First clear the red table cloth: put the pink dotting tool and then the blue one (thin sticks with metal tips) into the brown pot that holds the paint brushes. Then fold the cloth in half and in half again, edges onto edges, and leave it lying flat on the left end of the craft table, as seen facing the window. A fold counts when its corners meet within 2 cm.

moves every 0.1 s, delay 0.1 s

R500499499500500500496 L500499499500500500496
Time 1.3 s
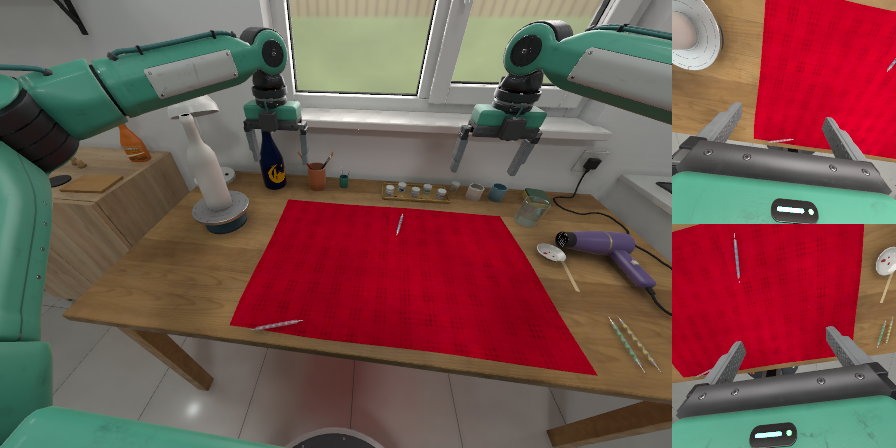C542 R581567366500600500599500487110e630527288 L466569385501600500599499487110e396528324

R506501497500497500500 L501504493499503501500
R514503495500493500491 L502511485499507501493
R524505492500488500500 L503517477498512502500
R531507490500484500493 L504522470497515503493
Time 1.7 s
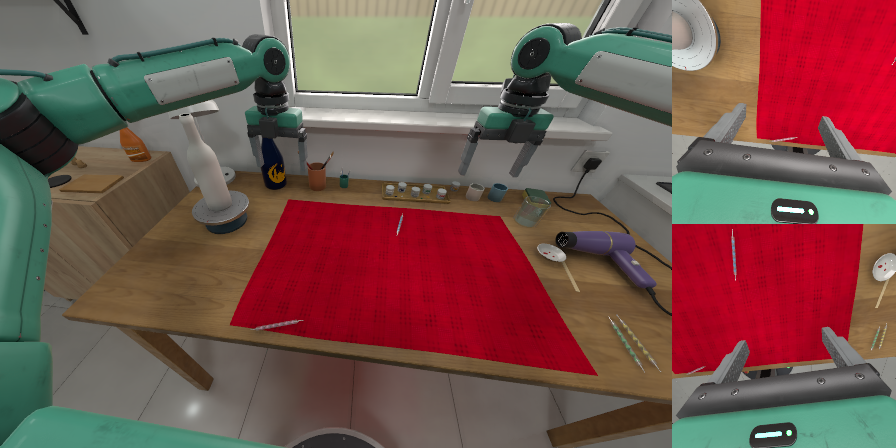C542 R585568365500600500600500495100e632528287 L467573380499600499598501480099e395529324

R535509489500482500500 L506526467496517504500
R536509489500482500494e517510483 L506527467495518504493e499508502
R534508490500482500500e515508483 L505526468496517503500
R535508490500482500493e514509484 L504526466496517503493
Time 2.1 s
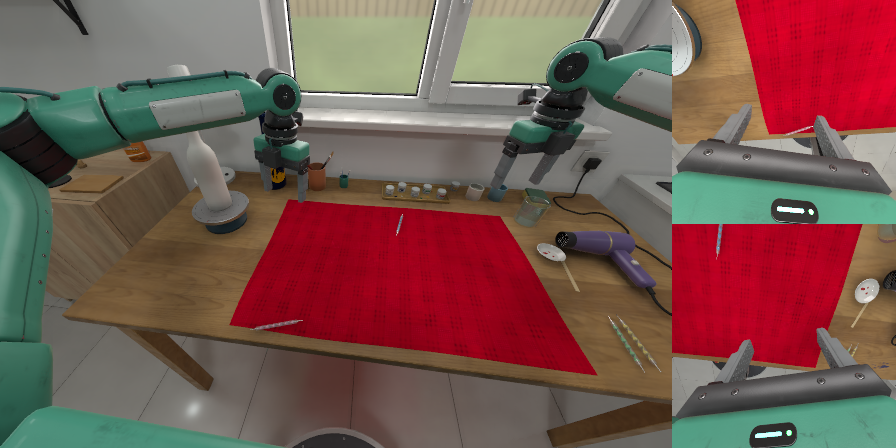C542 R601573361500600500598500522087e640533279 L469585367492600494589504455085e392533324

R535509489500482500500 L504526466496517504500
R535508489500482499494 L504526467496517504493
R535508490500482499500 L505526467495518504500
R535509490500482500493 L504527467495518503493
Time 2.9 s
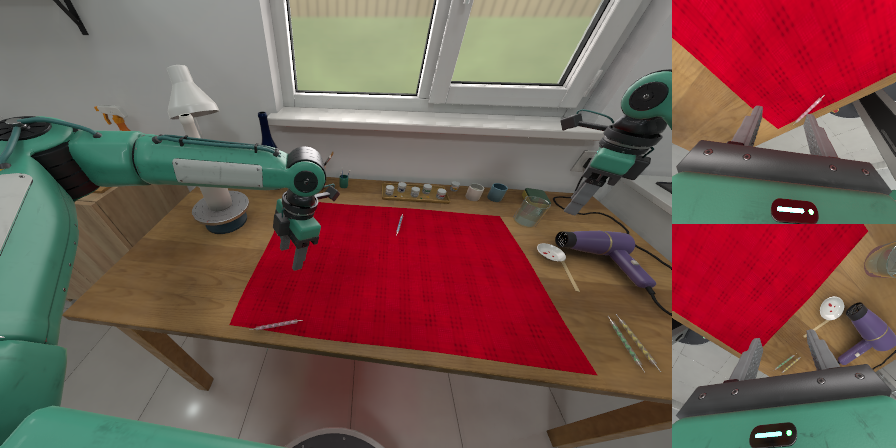C542 R632581352499600500571501571061e651541264 L474609338476597491552505415057e395541328

R534508490501482499500 L505526468496517503500
R534508490500482500497 L504526468496517503496
R530507491500484500500 L503523472497515503500
R524505492500487499500 L503519477497513503500
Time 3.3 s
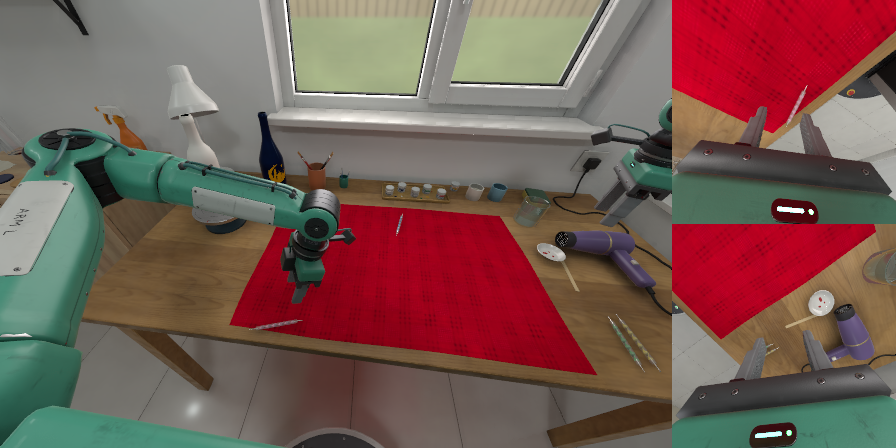C542 R648586348499600500549500587051e655546257 L476621324469595493528502404046e402547332

R515502495500492499500 L502512485498508501500
R505500497e500498499 L500504493499503500500
L498500498
hold
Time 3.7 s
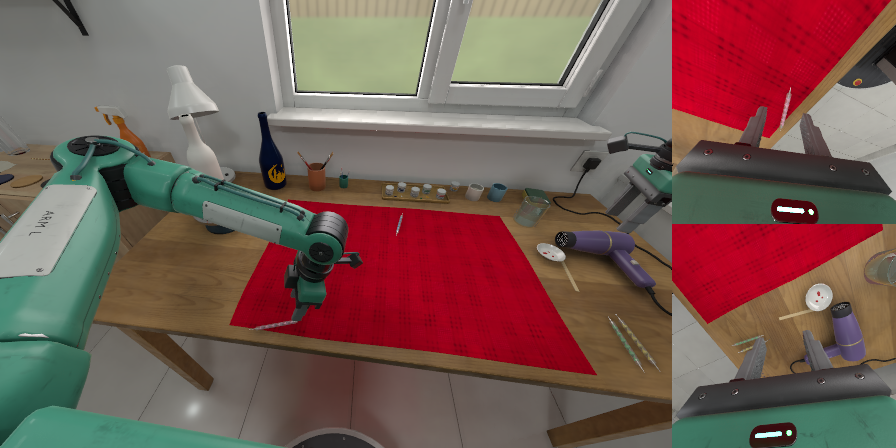C542 R653587347500600500540500592051e656547254 L477626319466594494518500402046e406550334

hold
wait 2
R498497499 L499498499
hold
hold
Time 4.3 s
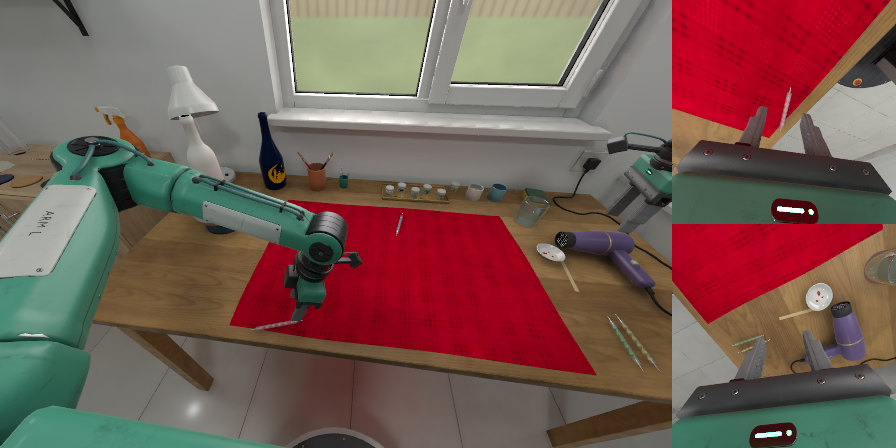C542 R653587346500600500540500592051e656547254 L477626319466594494518500402046e406550334

hold
L492514495500500500487
L486527492500499500484e493513499
L488529493
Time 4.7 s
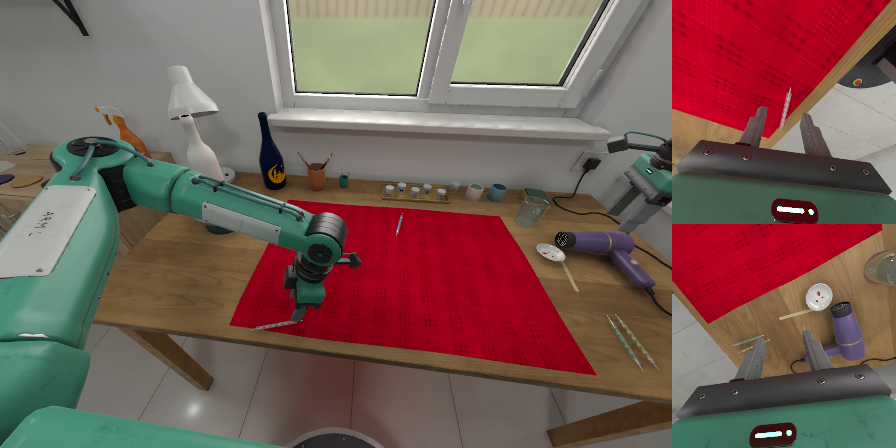C542 R653587347500600500540500592051e656547255 L475628319466594494518500402042e405552334

L493524496
L496516497
L498509498
L499504499
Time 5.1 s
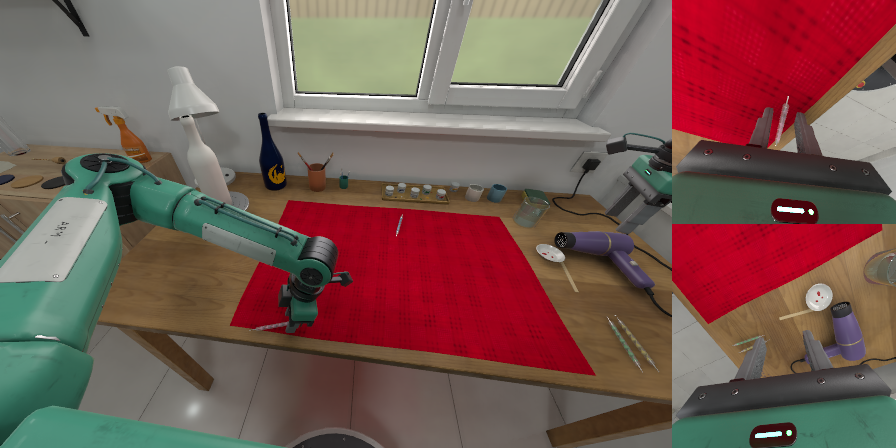C542 R653587346500600500540500592051e656547254 L472639317466594493519500402030e404558334

hold
hold
L499500499
L499498499500500500490
L499498499500500500490
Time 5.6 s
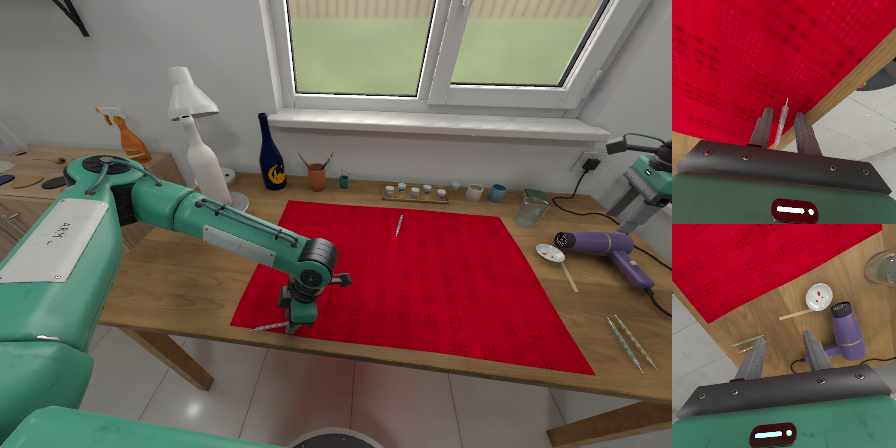C542 R653587346500600500540500592051e656547254 L472640316466594493519500402022e404558334

L499498500500500500490
L499499500501500500480
hold
hold
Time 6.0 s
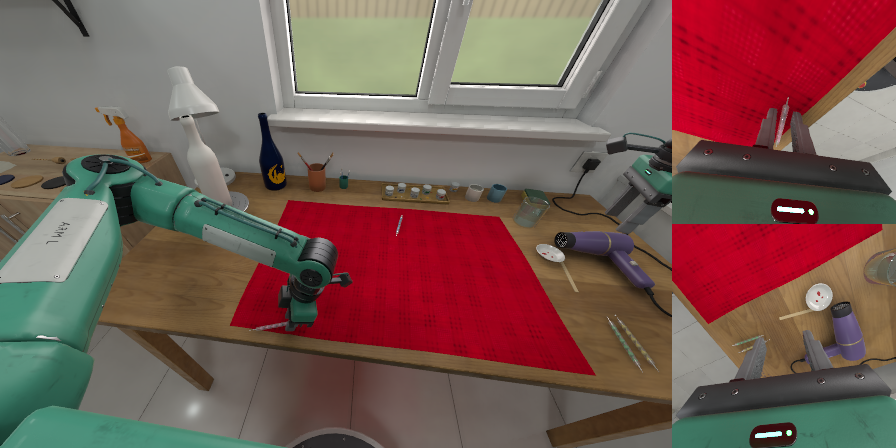C542 R653587346500600500540500592051e656547254 L472639317466594494519500402020e404558334

hold
hold
hold
hold
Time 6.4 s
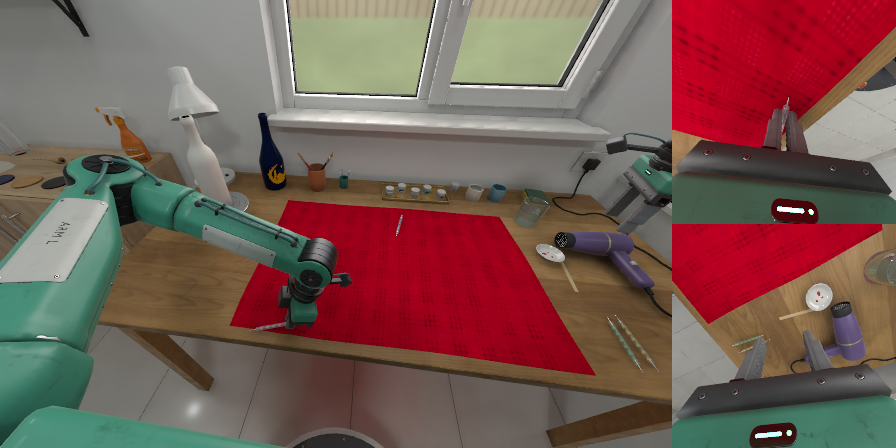C542 R653587346500600500540500592051e656547254 L472639317466594494519500402007e404558334

L499497499500500499500
L500488500502498497500
L501478503504495495500
L501470512507492493500
L501467523510490491500
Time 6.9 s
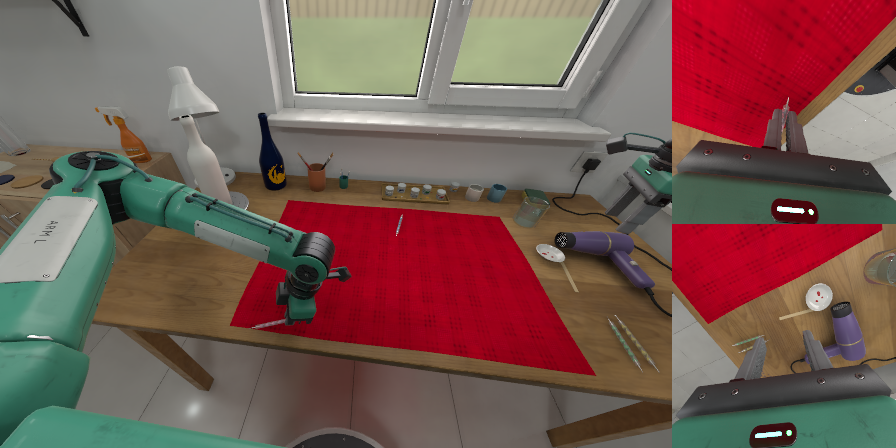C542 R653587346500600500540500592051e656547254 L472633318472596496524504403007e399553332

L502472535511489490500e479484488
L502479545510489490500e482491489
L503481551510489489500e484496490
L502482552511489489500e485497491
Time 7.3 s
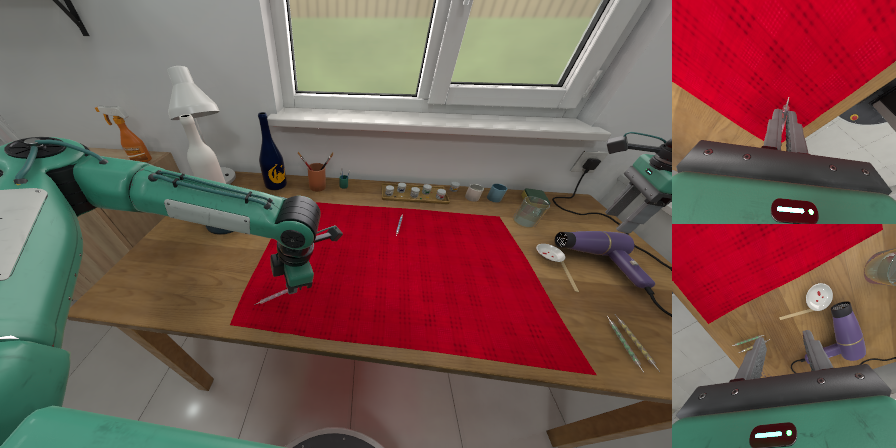C542 R653587346500600500540500592051e656547255 L474620335486599508541513410007e390548326

L502483551511489490500e490498494
L502483551511489490500e493499496
L502482553511490490500e494501497
L501482552511490490500e496502498
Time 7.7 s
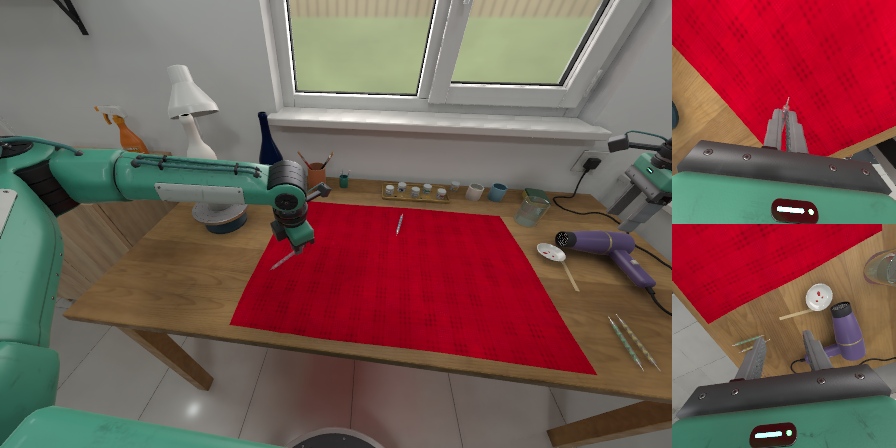C542 R653587346500600500540500592051e656546254 L475614355497598520556518419007e387547324

L501483551511489490500e499503500
L502482552511489490500e502503502
L502484552511490490500e504503503
L502484552511490490500e506503504
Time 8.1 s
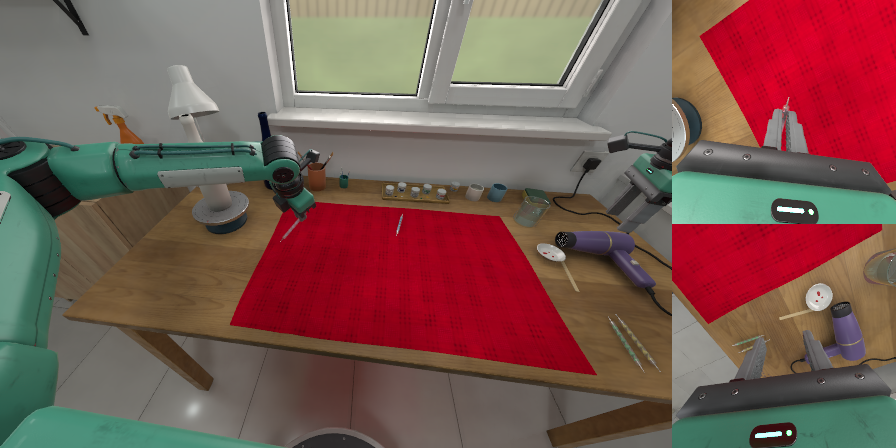C542 R653587346500600500540500592051e656547254 L476605382508592538573520435007e386548324

L501484553511489489500e507505505
L501485552511489490500e510507507
L501485553511489490500e513506508
L502485552511489490500e514506508
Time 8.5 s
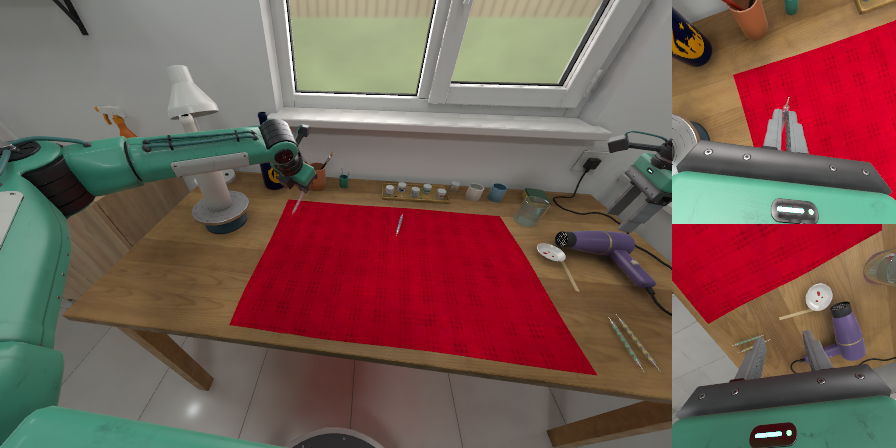C542 R653587346500600500540500592051e656547254 L476598406515583554586517451007e391549327

L501485552512489490500e518506510
L501485553512489490500
L500486553511489489500
L500486552511490489500
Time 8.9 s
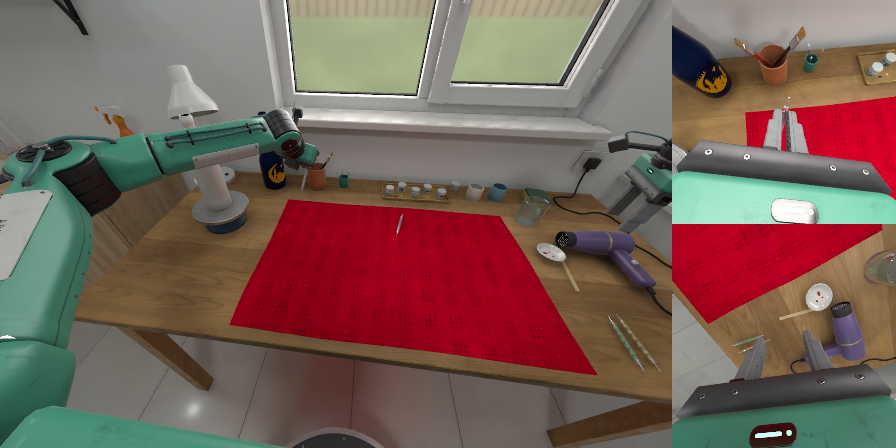C542 R653586346500600500540500592051e656546254 L477592427516572567594511466007e396551330

L501487546510491491500e527507511
L501489536508492493500e525504509
L501493519505495496500
L500498504
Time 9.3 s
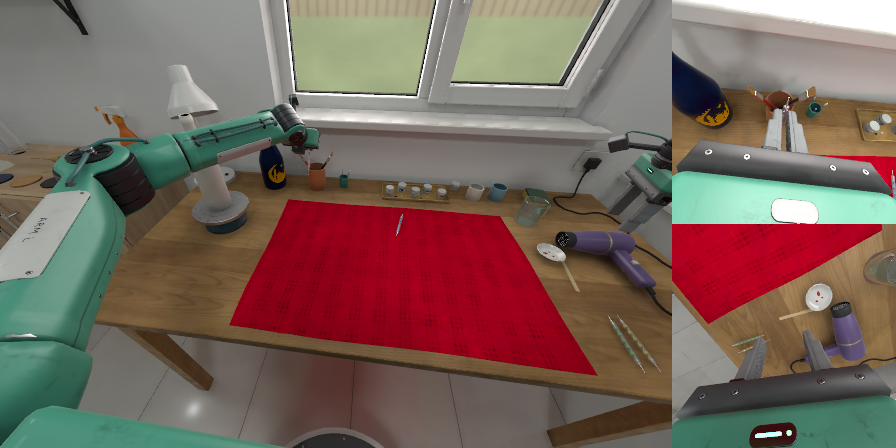C542 R653587346500600500540500592051e656546254 L477586448514560579598500482007e407554335

hold
hold
hold
L500500499
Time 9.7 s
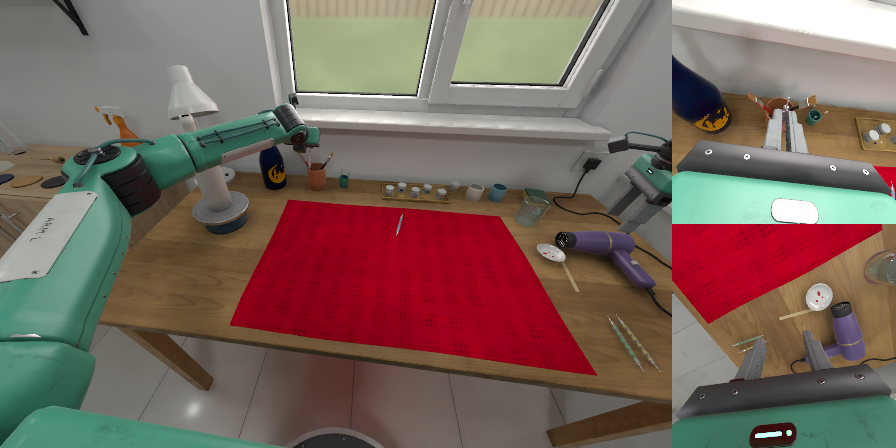C542 R653587346500600500540500592051e656547254 L477586449514559579598500482007e407554335

hold
hold
hold
L501500509505500499500
L503500519511500498500
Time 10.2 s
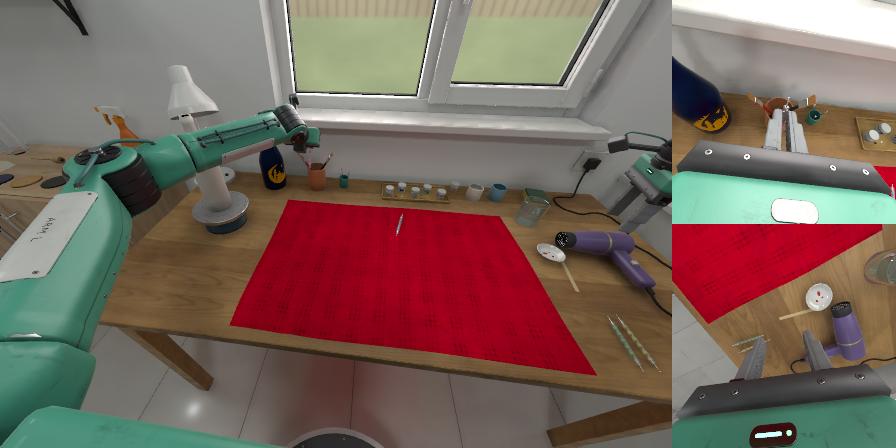C542 R653587346500600500540500592051e656547254 L477586449514558580598500482007e407555335

L504500526515500497500
R499499499 L504501528516500497500
L502511523513500497500
L502520514509501498500
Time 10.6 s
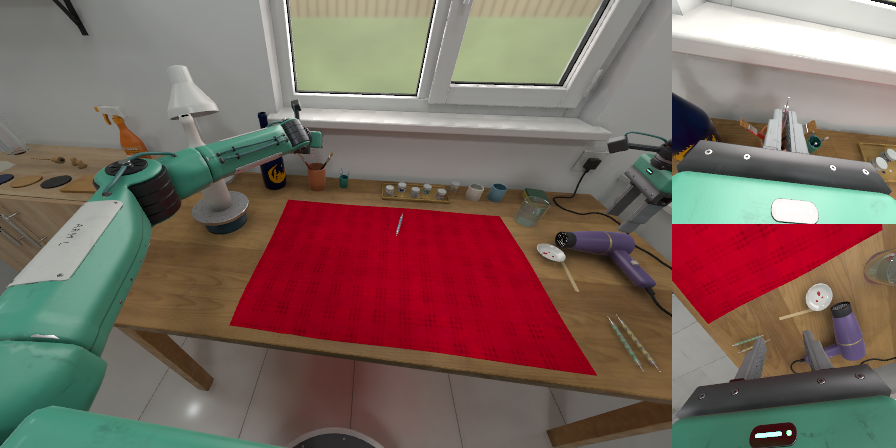C542 R653587346500600500540500592051e656547254 L479588461516540590598500482007e413561337

L500529506505500499500e511523501
L499536501e510520501
L499538499
L499536498
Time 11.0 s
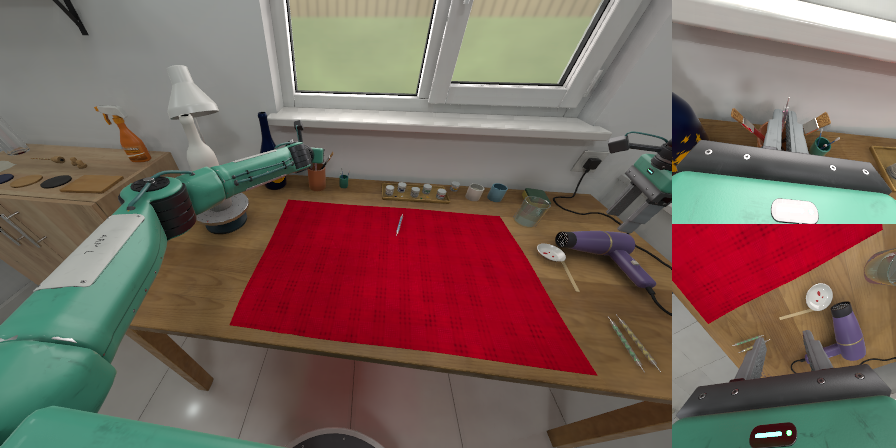C542 R653587346500600500540500592051e656546254 L479601464517534592598500482007e417570337

L499528498
L499520498500500500514
L499509498
L499501499
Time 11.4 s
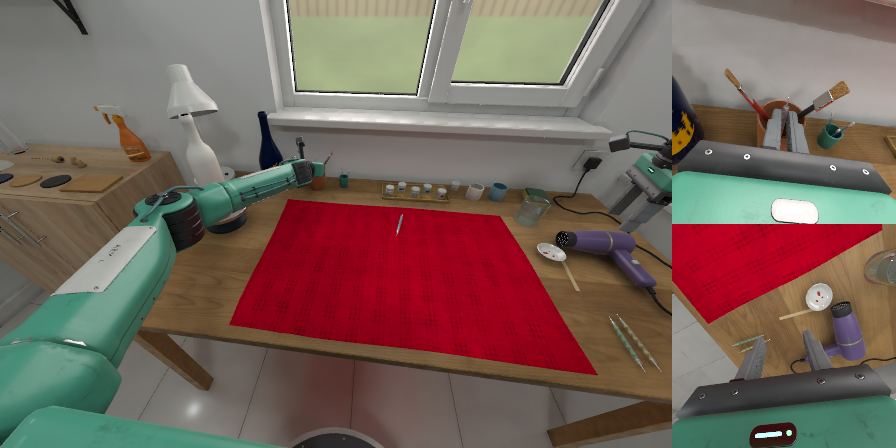C542 R653586346500600500540500592051e656546254 L479613464517535592598500482019e419578336

hold
hold
hold
hold
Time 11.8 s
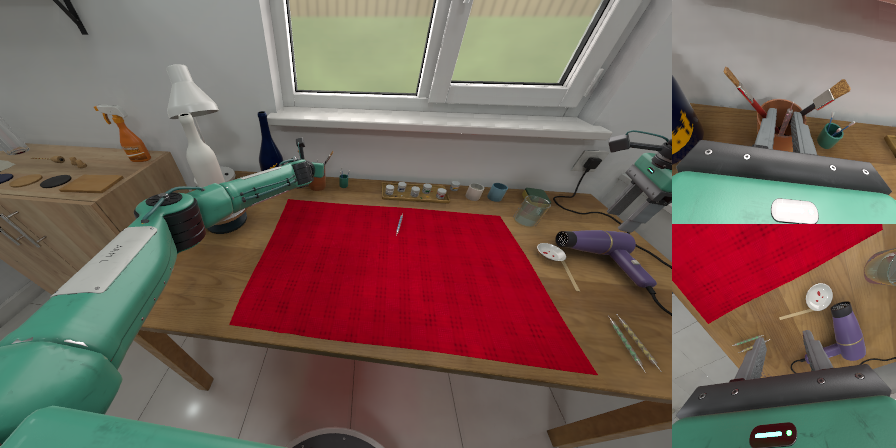C542 R653586346500600500540500592051e656546254 L479613464517535592598500482021e419578336

hold
L498498498
hold
L498498499
hold
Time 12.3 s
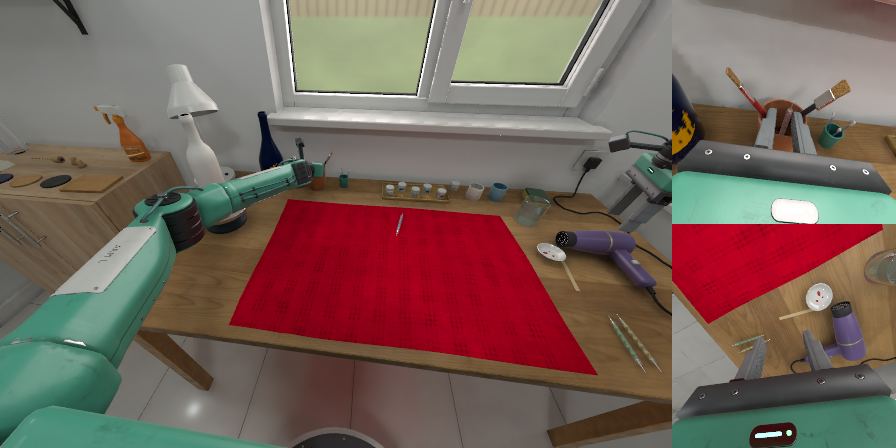C542 R653586346500600500540500592051e656546254 L479613464517535592598500482021e419578336

hold
L497495486497500500503
L497491472494500501506
L502489461491501502500e475480496
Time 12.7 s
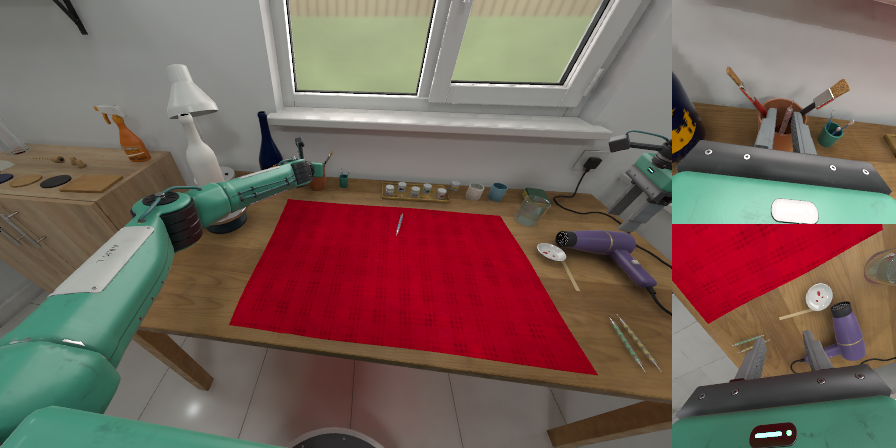C542 R653587346500600500540500592051e656546254 L479612462517536592598500482021e416577336

L512490455488502503503e483476498
L525494457487502503500e497480501
L536499462487502503500e511486504
L542501466487503504500e522489507
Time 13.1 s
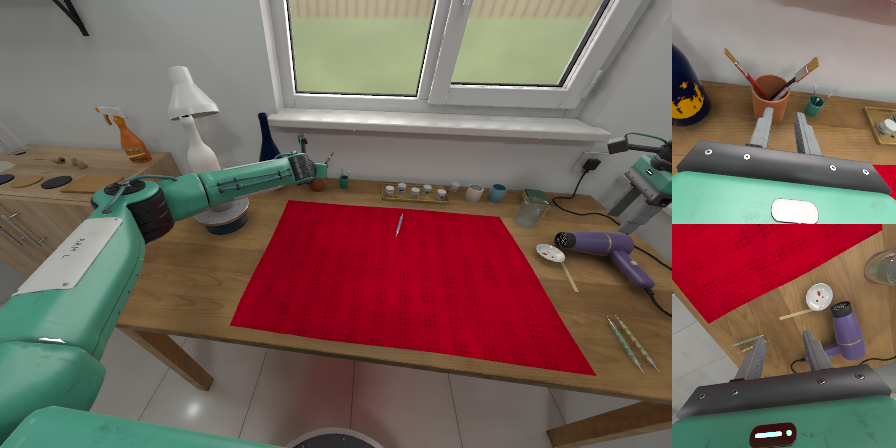C542 R653587346500600500540500592051e656547254 L485609444517551585598500480030e408569335

L544500467488503504505e526489507
L542501468488503503500e530491508
L542500468488503503500e532493507
L542500469488503503500e534494506
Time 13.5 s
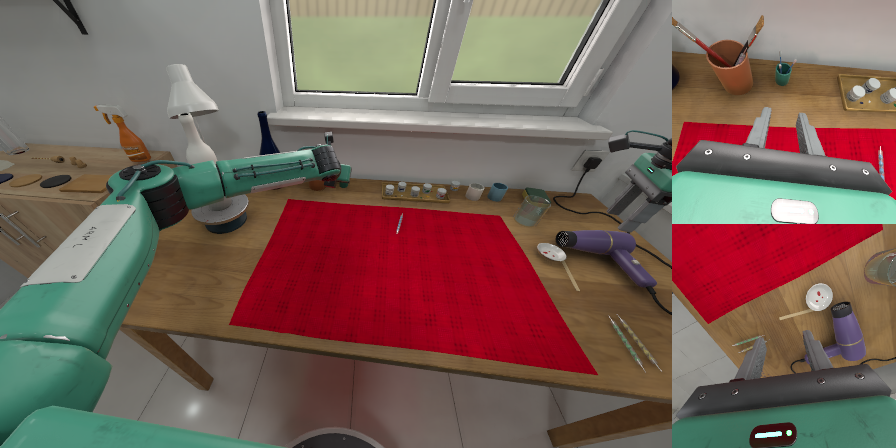C542 R653586346500600500540500592051e656546254 L503609430517566573597502476035e417563338

L542502468488503503505e536495506
L541506468488503503500
L541508469488503503500
L541512469488503503500
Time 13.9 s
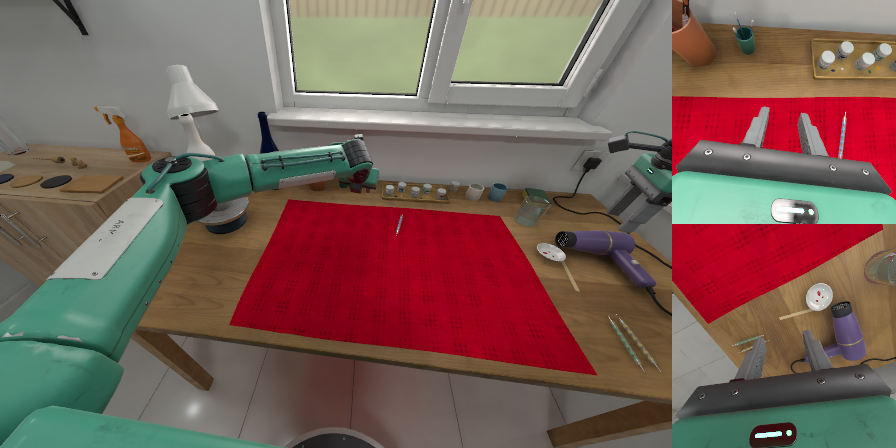C542 R653587346500600500540500592051e656546254 L522611416516579559596502471040e431561340

L539516470489503504505
L538519470489503504500e542508496
L536521471489503503500e543510495
L530520476490502502500e536511493
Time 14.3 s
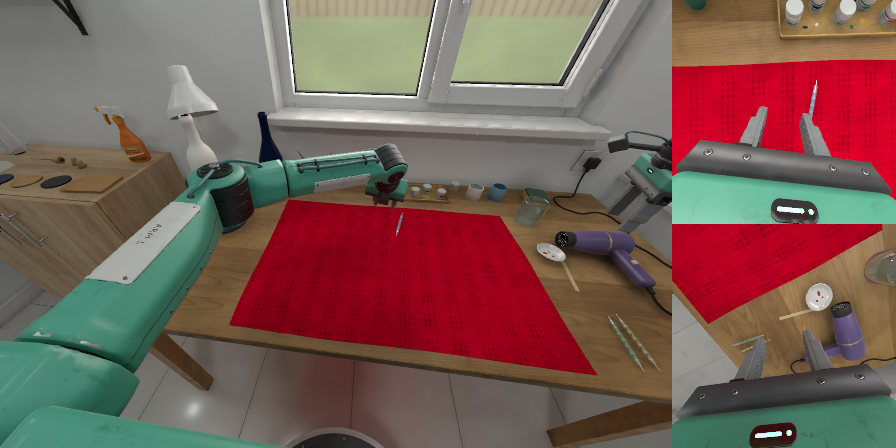C542 R653587346500600500540500592051e656546254 L541619403514589543594501466045e449565339

L521516482493501502500
L511508490496501501500
L503502496
hold
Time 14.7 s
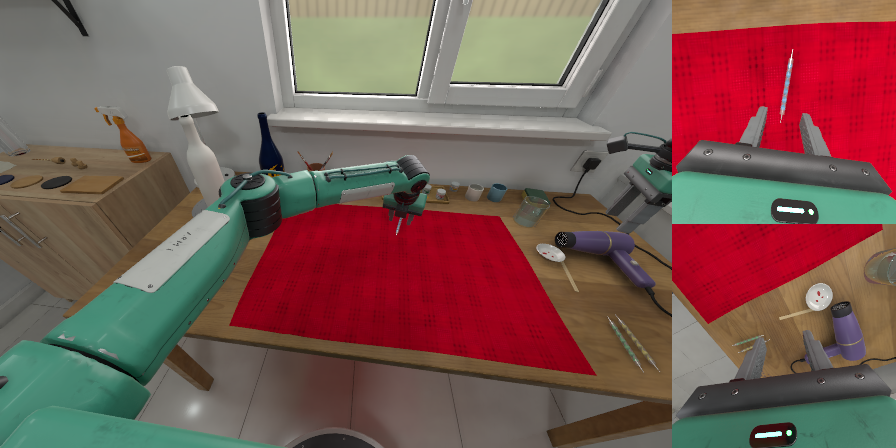C542 R653587346500600500540500592051e655547254 L551626395512594532593500464045e460568337

hold
L499513503501500500487
L500527507500500500485
L501529505
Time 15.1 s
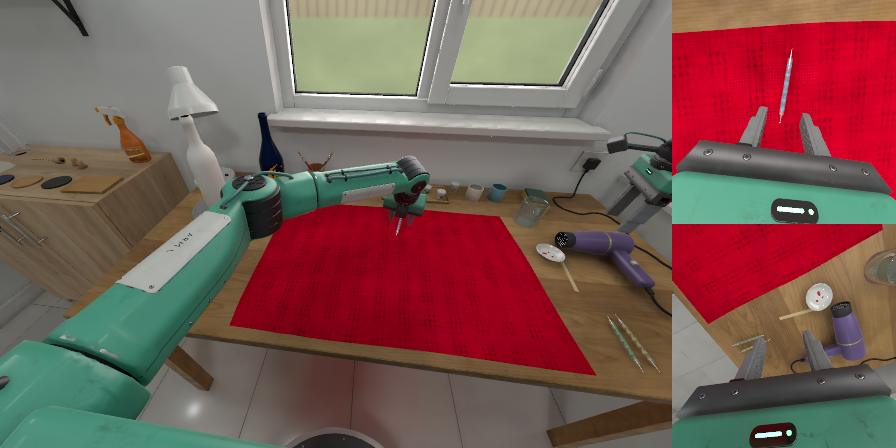C542 R653587346500600500540500592051e656547254 L551629396512594532593500464045e461570337

L500521502
L499513500
L499507499
L499503499
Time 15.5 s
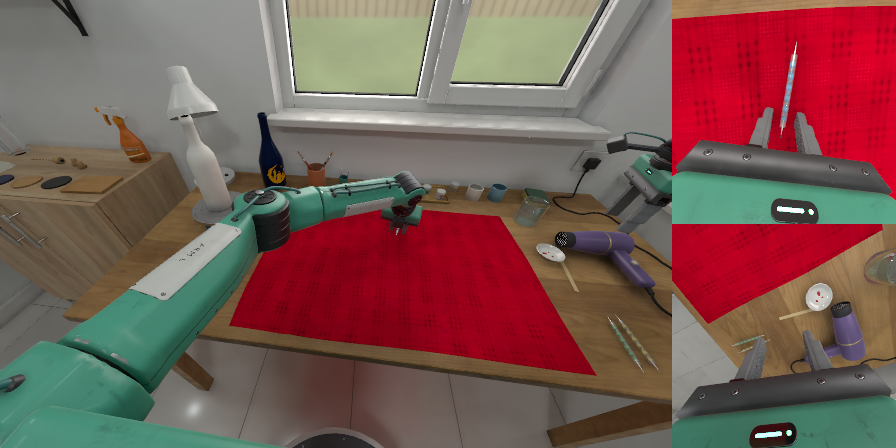C542 R653587346500600500540500592051e655547254 L552639398512594531593500464030e464576335

hold
L499503499500499500500
hold
L499503499500500500500
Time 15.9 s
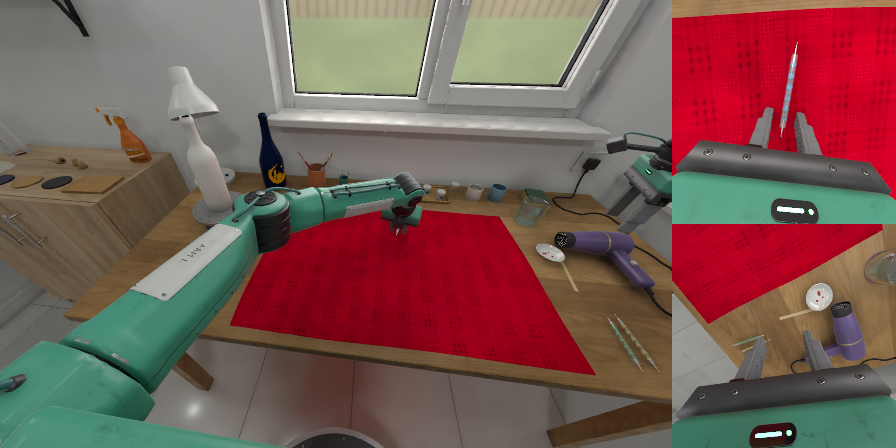C542 R653587346500600500540500592051e656547254 L552639398512594532594500465030e464576335

hold
L499500499
L499498499500500500490
L499497499500500500490
L499497499500500500490
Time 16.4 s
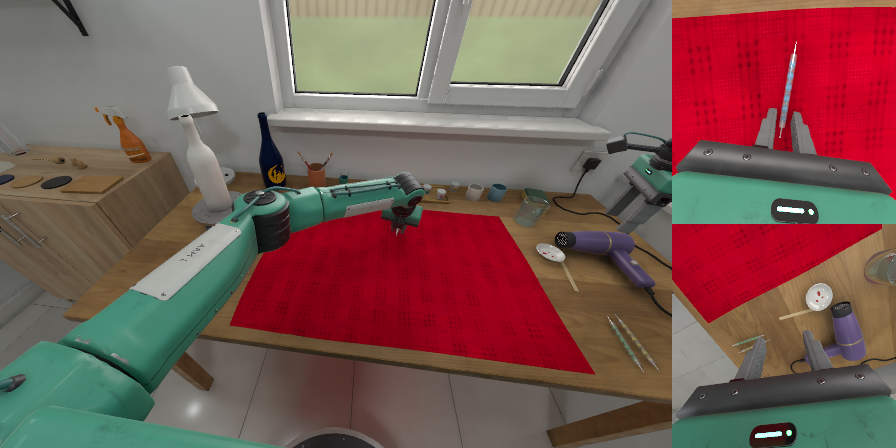C542 R653587346500600500540500592051e655547254 L552639398512594532593500464020e464576335

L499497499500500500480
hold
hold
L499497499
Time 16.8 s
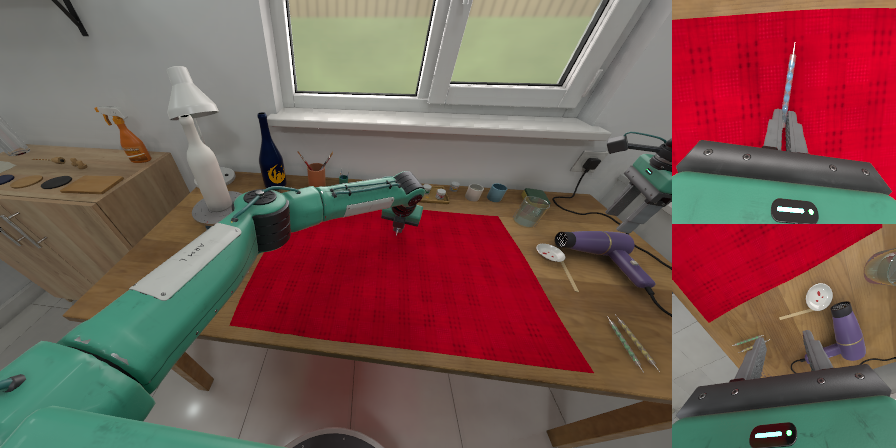C542 R653587346500600500540500592051e655547254 L552639398512594532593500464007e464576335

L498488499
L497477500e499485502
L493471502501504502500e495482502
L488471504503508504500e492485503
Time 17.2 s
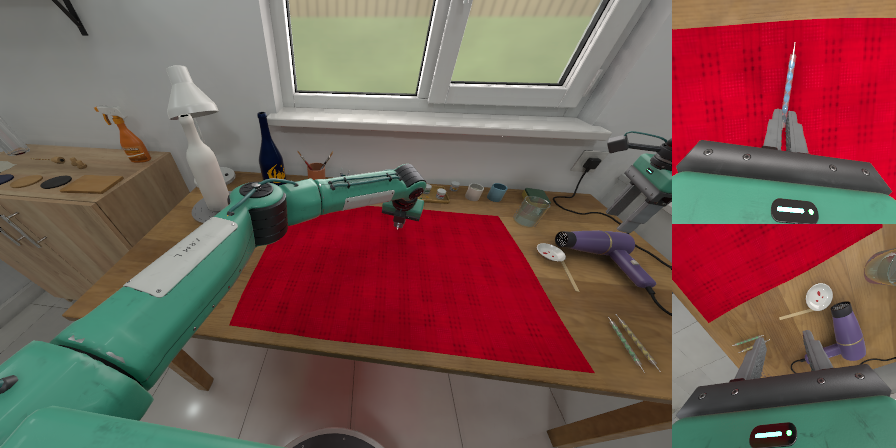C542 R653587346500600500540500592051e655546254 L550630398512594532592501462008e462570336

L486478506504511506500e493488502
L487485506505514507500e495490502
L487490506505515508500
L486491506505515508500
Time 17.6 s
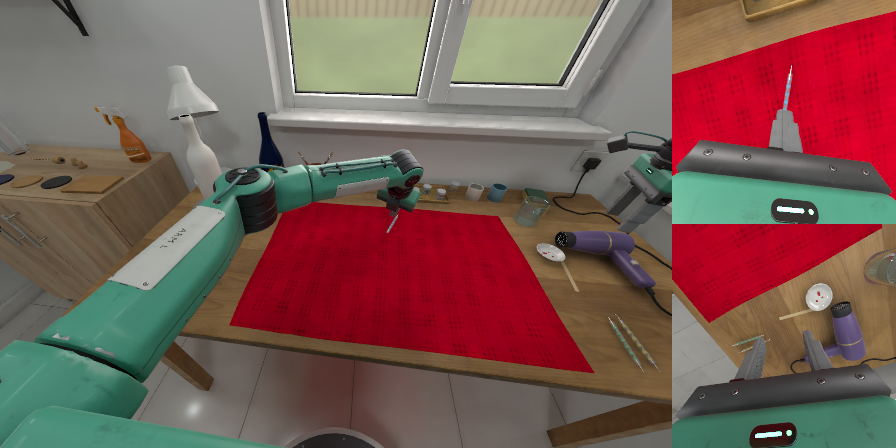C542 R653587346500600500540500592051e655546254 L546623401509593536584512447000e458566337

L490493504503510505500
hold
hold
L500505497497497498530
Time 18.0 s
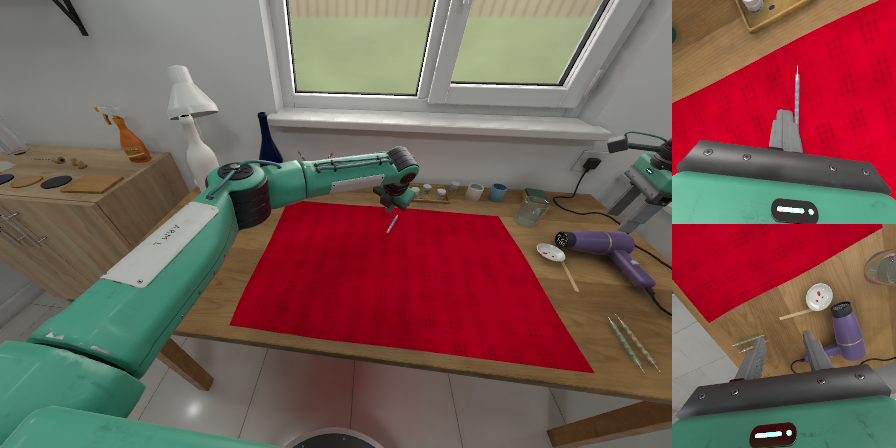C542 R653587346500600500540500592051e656546254 L543621402508592538576519438000e456564338

L501511494493494496500
L501516492491492495500
L501518493491491495500
L501519493491492495500
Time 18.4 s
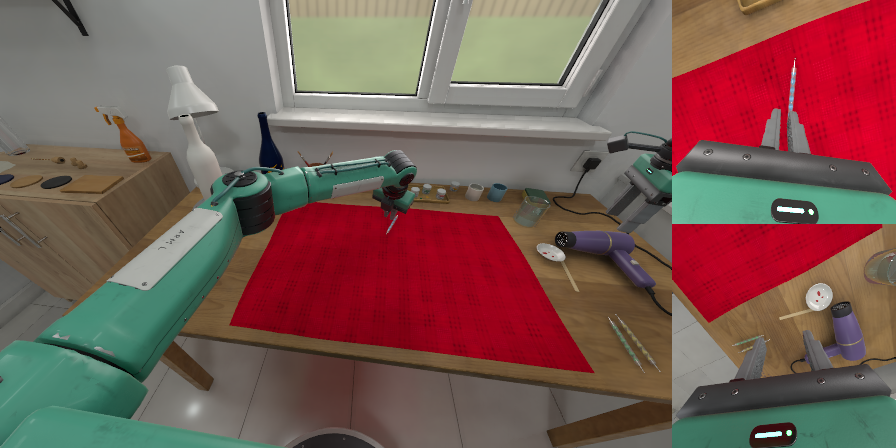C542 R653587346500600500540500592051e656546254 L544628400511595528584506446030e457569337

L501518495494495496500
L501517496497497498500
L500516498
L499512498
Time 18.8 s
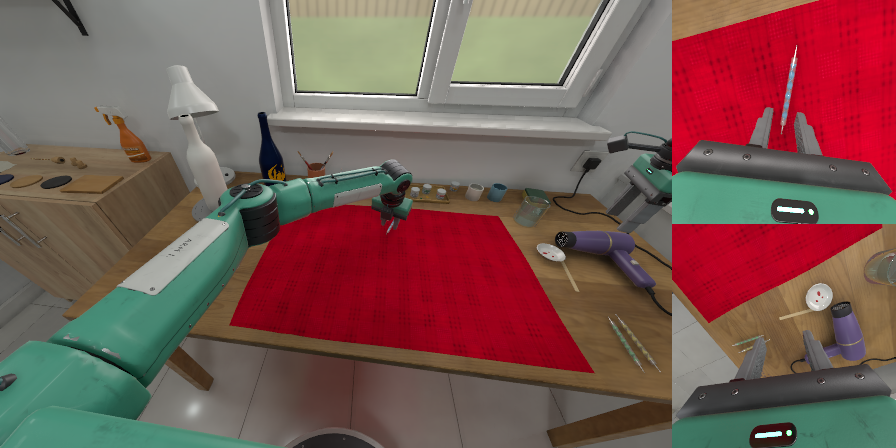C542 R653587346500600500540500592051e656546254 L544636399513597522587500450030e458574337

L499507499
hold
hold
hold
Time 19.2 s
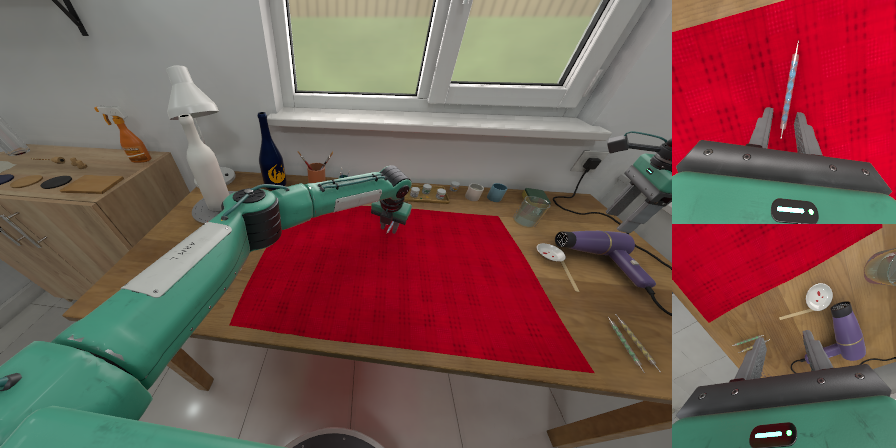C542 R653587346500600500540500592051e656547254 L544639399513597523587500450030e459576336

L498499499500500500495
hold
L499498499
hold
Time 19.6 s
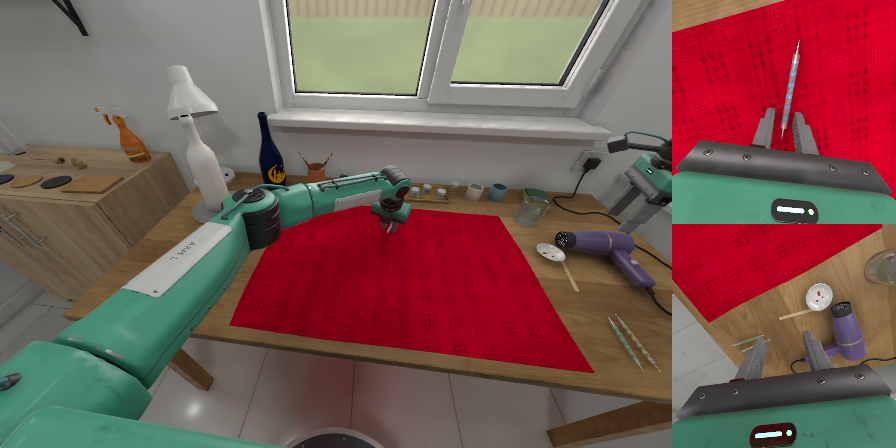C542 R653587346500600500540500592051e656546254 L544639399513597522587500450025e459576336

L499498499500500499475
L499499499
hold
hold
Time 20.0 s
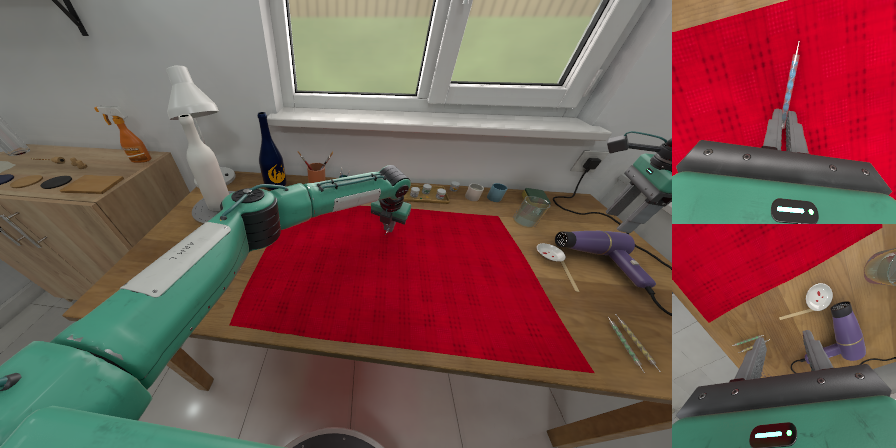C542 R653587346500600500540500592051e655547254 L544639399513597522587500450007e458576336

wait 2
L498487499e502492501
L497476500500501501500e501485501
L493470503502504502500
L489471504503508503500
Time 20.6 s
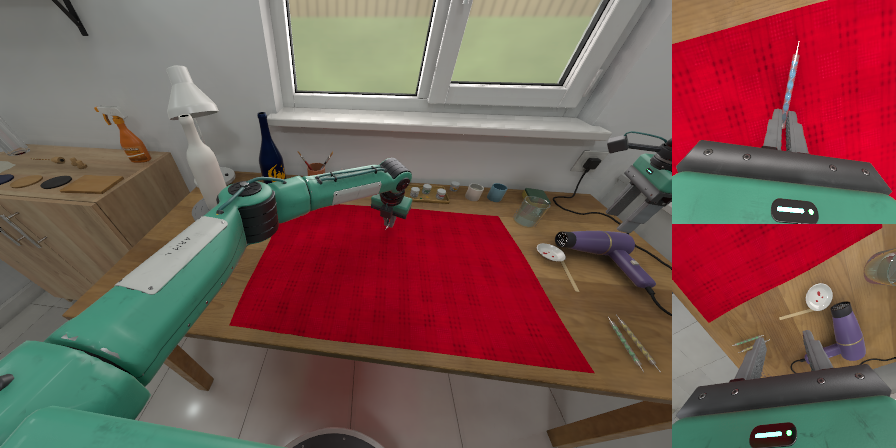C542 R653587346500600500540500592051e655547254 L544632399513597523586501449007e458572337

L487477506505512505500
L488486506506514506500
L487489506507516506500
L486490507507516507500
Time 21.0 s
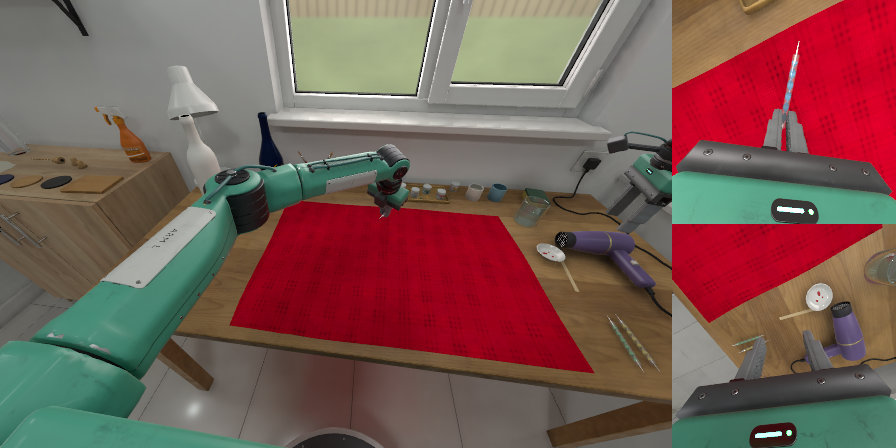C542 R653587346500600500540500592051e656547254 L539624402510595528574512434007e454567338

L485490508507516507500
L485490508507516507500e490491501
L484491508507516506500e488490502
L485491508507516506500
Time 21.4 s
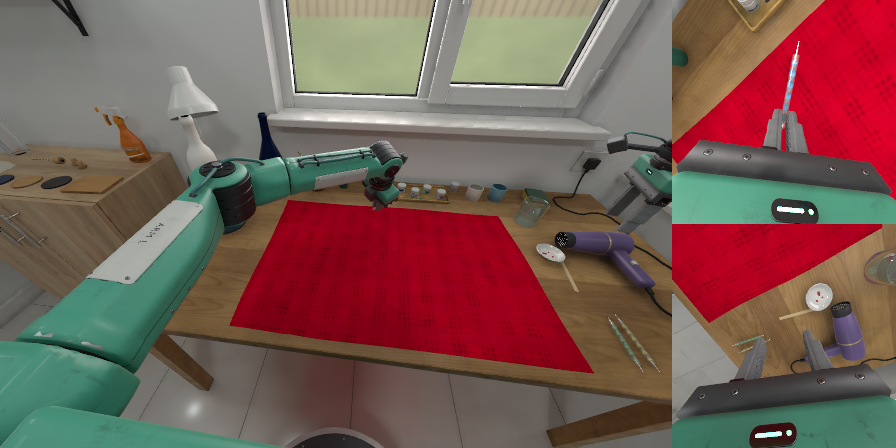C542 R653587346500600500540500592051e656547254 L533620406508593536553527420007e448563339

L485491508507516506500
L485491507507516507500
L485491508507516507500
L486491508507516506500
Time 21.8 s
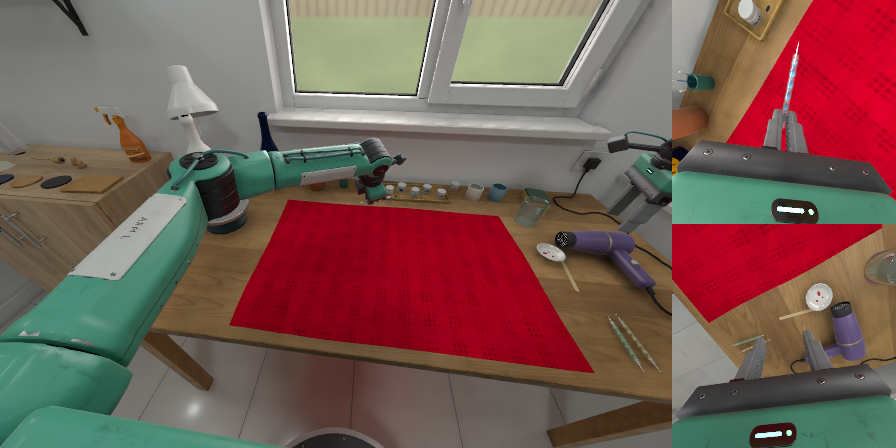C542 R653587346500600500540500592051e656547254 L526616409509589544528540413007e441559340

L485491508507515506500
L485491508507515506500
L486491508507516507500
L486491508507516507500
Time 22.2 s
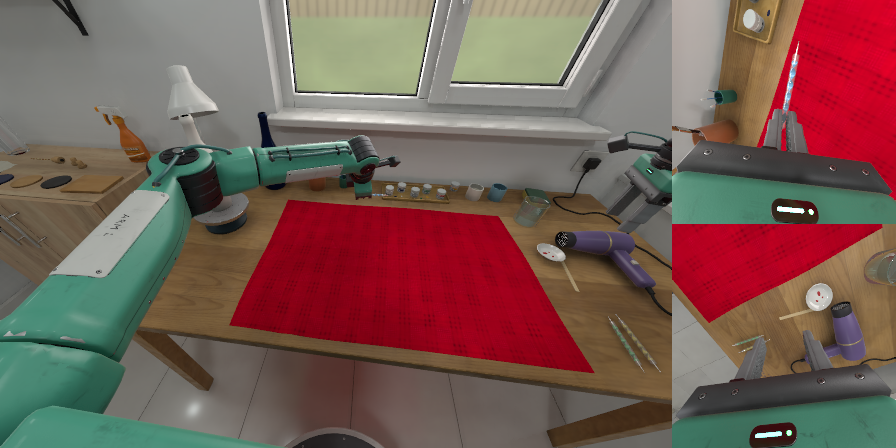C542 R653587346500600500540500592051e656547254 L520613414512585551503551414007e434557340

L487491508507516506500e488492499
L486491509507516506500e486493498
L486491508507516506500
L486491508507516507500
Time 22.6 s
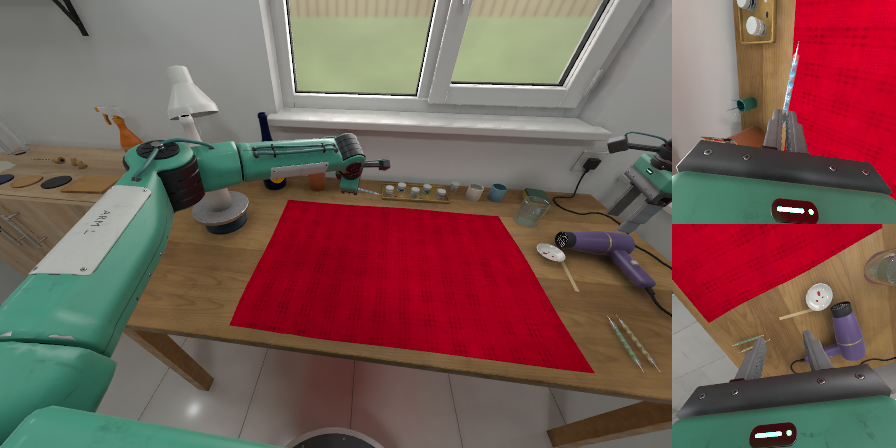C542 R653587346500600500540500592051e656546254 L514609418517581557476559423007e427554339

L485490510507515508500
L484490510507514510500
L482490511508512512500
L482489511508511512500
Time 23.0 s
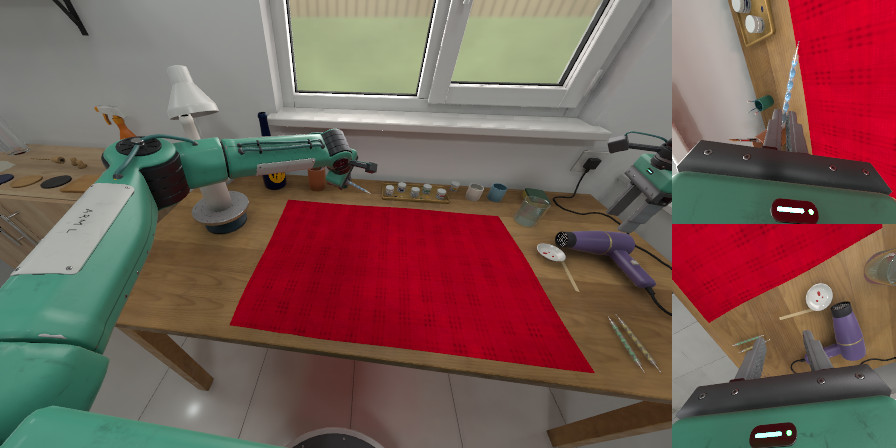C542 R653587346500600500540500592051e656547254 L507605423518576562449561440007e420551338

L482489512508511513500
L481489513508511513500
L482489513507511513500
L482489513507511513500e498490498
